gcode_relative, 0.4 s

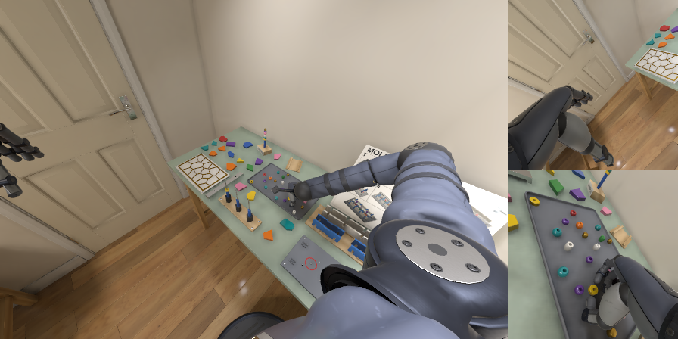R 453 -440 0, 0 0 -100, 82 -57 0, 14, tips 17 26 106, 18 67 107, 6 43 74, -10 40 66, -22 40 59. L 549 217 439, 0 0 -100, -100 0 0, 96, tips 15 12 123, 21 -106 124, 4 -106 125, -13 -107 122, -28 -104 102. Base. Head -31 44. Camera 121 -42 663, 62 -37 -69, -51 -86 0

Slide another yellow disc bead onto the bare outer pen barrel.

T1 G91 G1 X0.0 Y0.0 Z0.0 A0.0 B0.0 C0.0 S6.5
T1 M100 (thumb) 0.0 4.6 0.0
T1 M100 (index) 0.1 -7.5 0.2
